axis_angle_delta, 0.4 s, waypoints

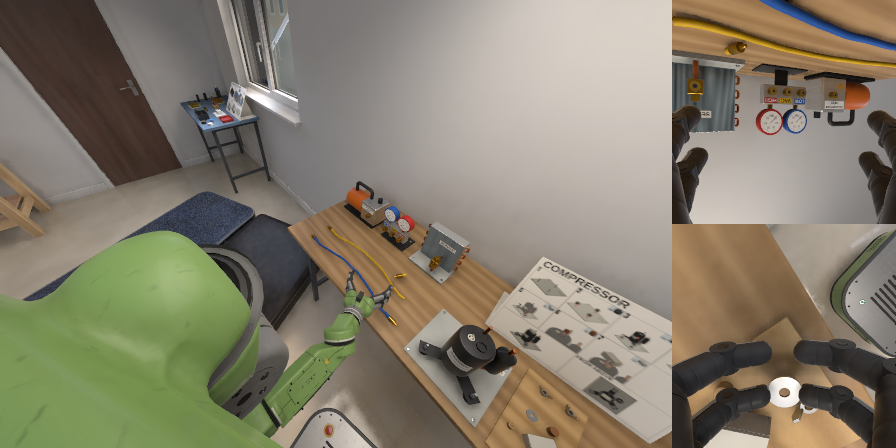R 346 -367 22, -6 -5 -100, -68 73 0, 14, tips 18 -15 130, 18 14 130, -18 18 131, -18 -18 131. L 503 214 123, 93 17 -31, -18 98 -1, 126, tips 18 71 147, 18 -71 147, -18 -71 147, -18 71 146. Base. Camera 97 49 821, 57 44 -69, 61 -79 0

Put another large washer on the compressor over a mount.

right position: 3.3 8.8 3.0; rotation: -0.10 0.61 -0.79 0.4; gripper: 1.5; thumb: 0.0 0.0 0.0; index: 0.0 0.2 0.1; middle: 0.0 -0.5 -0.1; ring: 0.0 0.4 -0.1
left position: -0.1 0.1 0.0; gripper: 12.5; thumb: 0.0 0.0 0.0; index: 0.0 0.0 0.0; ring: 0.0 0.1 0.0
base: 0.0 0.0 0.0
